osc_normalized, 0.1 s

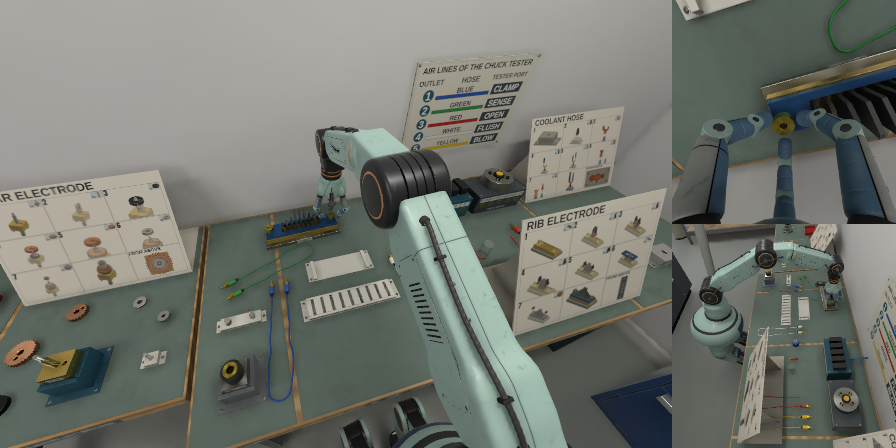R 637 7 70, 2 2 -100, 73 69 3, 33, tips 0 -24 146, 22 12 147, -20 13 147. Base. Camera 51 185 650, 66 -22 -72, -32 -95 0

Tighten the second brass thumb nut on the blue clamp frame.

[-0.001, -0.003, 0.043, 0.000, 0.000, 0.000, 0.51, 0.000, 0.000, 0.000, 0.000, 0.000, 0.000, 0.000, 0.000, 0.000, 0.000, 0.000, 0.000]
